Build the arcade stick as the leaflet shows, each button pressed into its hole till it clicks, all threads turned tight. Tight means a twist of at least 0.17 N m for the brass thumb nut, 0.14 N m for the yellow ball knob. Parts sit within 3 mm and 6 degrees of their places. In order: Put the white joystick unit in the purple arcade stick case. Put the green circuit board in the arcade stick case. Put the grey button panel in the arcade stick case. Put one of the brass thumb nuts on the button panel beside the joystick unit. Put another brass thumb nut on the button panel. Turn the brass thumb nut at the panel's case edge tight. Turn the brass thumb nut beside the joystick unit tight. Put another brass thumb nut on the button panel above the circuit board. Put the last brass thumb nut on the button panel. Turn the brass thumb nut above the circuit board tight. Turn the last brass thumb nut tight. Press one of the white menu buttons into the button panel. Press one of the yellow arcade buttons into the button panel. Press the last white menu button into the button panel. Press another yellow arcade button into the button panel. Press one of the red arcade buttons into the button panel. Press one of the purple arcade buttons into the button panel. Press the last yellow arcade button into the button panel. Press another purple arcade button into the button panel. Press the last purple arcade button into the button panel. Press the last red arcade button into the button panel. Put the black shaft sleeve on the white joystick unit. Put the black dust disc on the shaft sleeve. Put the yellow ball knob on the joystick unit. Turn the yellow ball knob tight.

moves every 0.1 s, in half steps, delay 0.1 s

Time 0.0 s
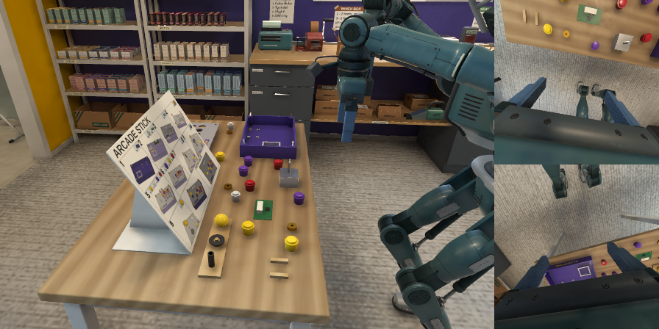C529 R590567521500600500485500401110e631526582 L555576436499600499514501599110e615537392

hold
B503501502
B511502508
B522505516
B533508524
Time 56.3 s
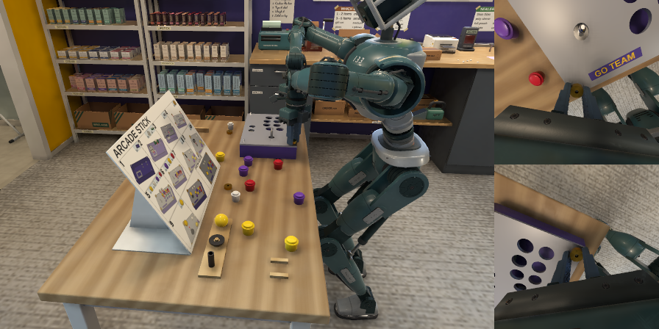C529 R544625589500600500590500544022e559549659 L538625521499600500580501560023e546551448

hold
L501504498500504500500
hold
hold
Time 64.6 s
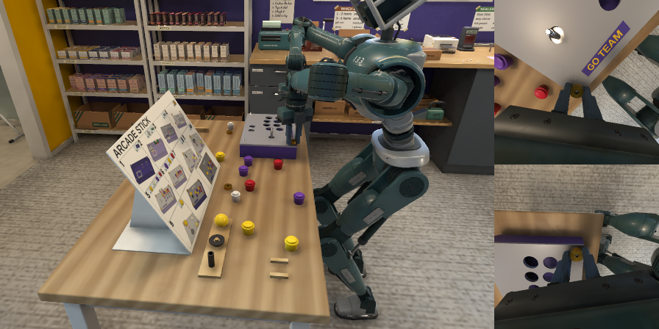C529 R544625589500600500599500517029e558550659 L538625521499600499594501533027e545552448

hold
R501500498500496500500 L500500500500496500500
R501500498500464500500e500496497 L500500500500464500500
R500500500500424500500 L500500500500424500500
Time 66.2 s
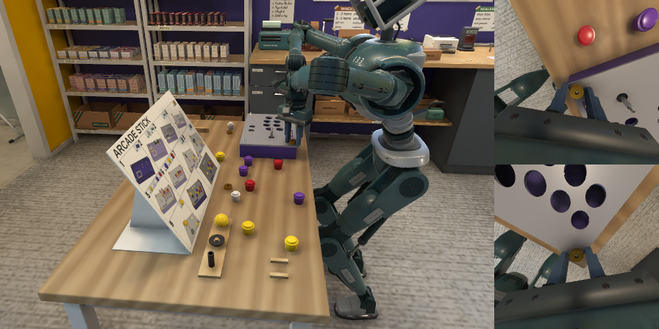C529 R544625589500600501421500561032e558554660 L538625521499600499412500547033e546548449

R500500500498396499500 L500500500500396500500
R500500500498396499500 L500500500500396500500e502488504
R500500500500396500500 L500500500500396500500
R500500500500396500500e498504499 L500500500500396500500
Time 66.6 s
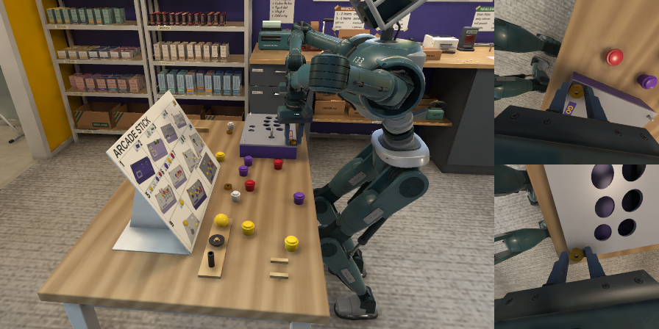C529 R544625589500600500401500488032e558556661 L538625520499600499404499472033e546546450

R500500500500396500500 L500500500500396500500
R500500500500396500500 L500500500500396500500
R500500500500396500500e500502500 L500500500500396500500e501488506
R500500500500396500500 L500500500500396500500
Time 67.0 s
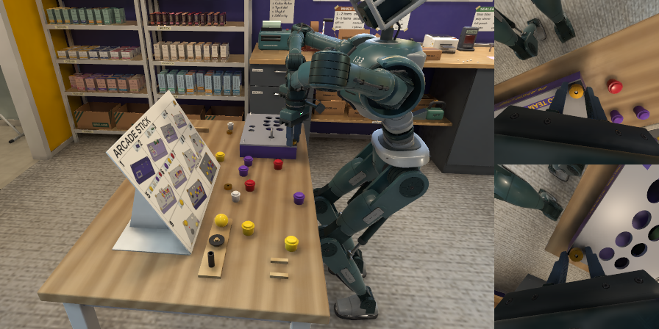C529 R544625589500600500438500422032e558557661 L538625520500600500451499413033e546545450

R500500500500396500500 L500500500500396500500
R500500500500398500500e500504500 L500500500500398500500
R498500499500426500500 L500500500500426500500
R500500500500462500500 L500500500500462500500
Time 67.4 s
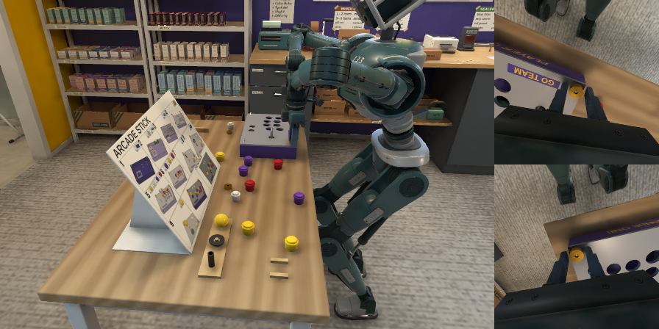C529 R544625589500600500507500400032e558557661 L538625520499600500523500403033e547544450

R500500500500486500500 L500500500498486499500
hold
L499500502500500500500
R500500500500500500468 L500500500500500500468
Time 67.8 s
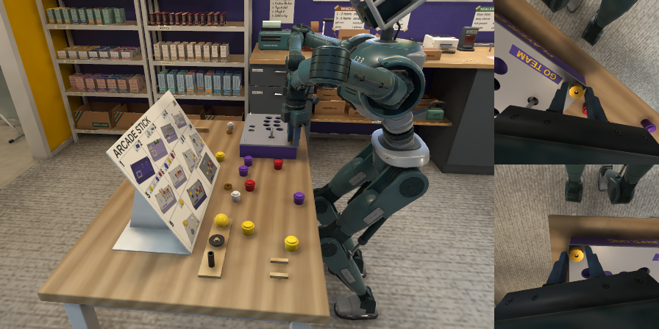C529 R544625589500600500517500402032e558557661 L538625520500600499534499406033e546543451

hold
hold
hold
hold
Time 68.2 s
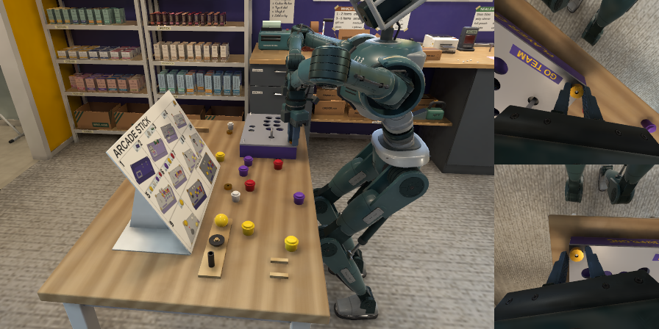C529 R544625589500600500518500402032e558557661 L538625521499600499534499406023e546543451

hold
hold
hold
R500500500500504500500 L500500500500502500500e500494503
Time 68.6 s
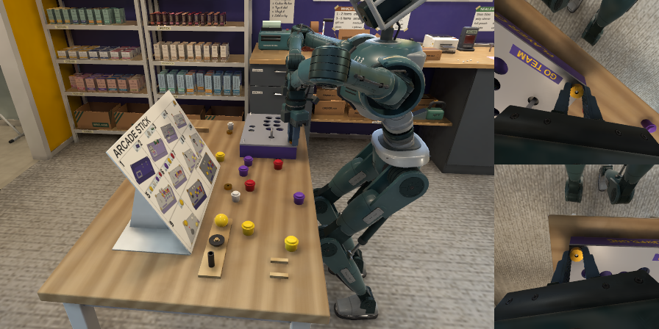C529 R544625589500600500518500402022e558557661 L538625521499600499534499406023e546543451

R500500500500536500500 L500500500500536500500e500496503
R500500500500576500500 L500500500500578500500
R500502500500598500500e500494497 L500500500500600500500
R500502500500604500500 L500500500500604500500
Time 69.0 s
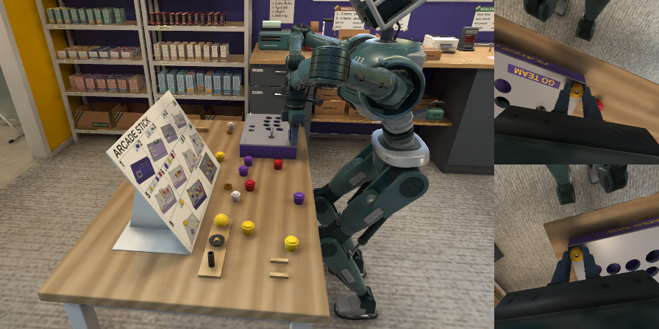C529 R544625589500600500471500404022e558557661 L538625521499600499487499401023e546544451

R501502498500606500500 L500500500502604501500e501508496
R501502498500606500500 L500500500502606501500
R501502498500606500500e500492497 L500500500500606500500
R501502498500606500500 L500500500500606500500
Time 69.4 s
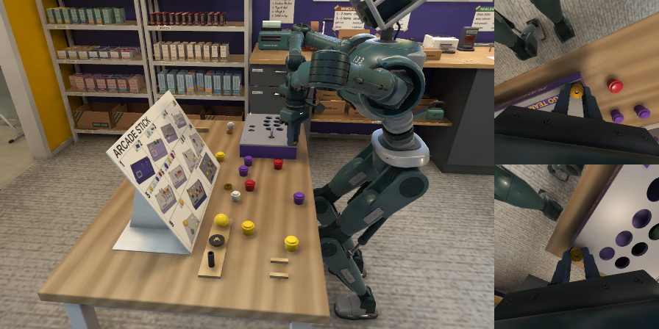C529 R544625589500600500412500453022e558556661 L538625521499600499421499439023e546546450

R500502497500604500500 L500500500500606500500e500506497
R500502497500604500500 L501500498500606500500
R500502497500606500500e498494496 L501500498500606500500
R498502499500606500500 L500500500500606500500
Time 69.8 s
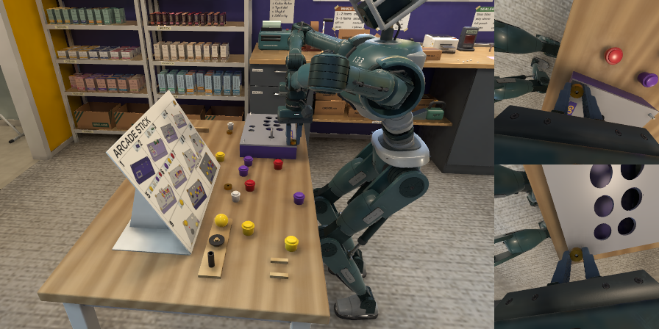C529 R544625589500600500404500529022e558555660 L538625521499600499401499513023e546548449

R498502499500606500500 L500500500500606500500e500504497
R498502499500606500500 L498500499500606500500
R498502499500606500500e500490497 L498502499500606500500e500504497
R498502499500604500500 L498502499500604500500
